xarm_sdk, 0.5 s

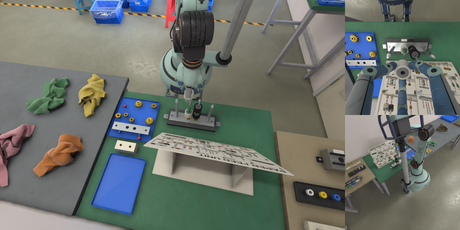R 264 54 995, 0 0 -100, 50 87 0, 31, tips 0 -23 147, 21 12 147, -20 11 147. Base. Camera 626 71 1484, -47 -11 -88, -18 98 -3
arm.set_servo_cartesian([263.8, 54.3, 995.4, 180.0, 0.1, 150.0])
arm.set_gripper_position(184)
arm.move_thumb(0.0, -23.0, 146.9)
arm.move_index(20.9, 11.9, 147.0)
arm.move_middle(-20.1, 11.5, 146.5)
base.move(0.0, 0.0, 0.0)

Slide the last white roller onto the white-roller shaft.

arm.set_servo_cartesian([259.0, 62.8, 979.7, 179.9, 0.0, 150.0])
arm.set_gripper_position(95)
arm.move_thumb(0.0, -16.2, 144.6)
arm.move_index(11.7, 6.6, 143.8)
arm.move_middle(-12.8, 8.1, 143.5)
base.move(0.1, -0.1, 0.0)
